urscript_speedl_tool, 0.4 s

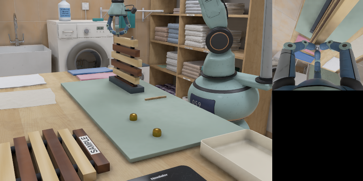R -87 110 1355, 0 100 0, -88 0 -48, 15, tips 0 -15 132, 13 7 132, -14 8 132. Base. Camera 363, 0 28 96, 100 -1 0

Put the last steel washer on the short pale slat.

speedl(in_tool([0.000, 0.000, 0.013, 0.00, 0.00, 0.00]), a=5)
rq_move(255)
set_thumb([0.000, 0.000, 0.000])
set_index([0.000, 0.000, 0.000])
set_middle([0.000, 0.000, 0.000])
set_base([0.000, 0.000, 0.000])
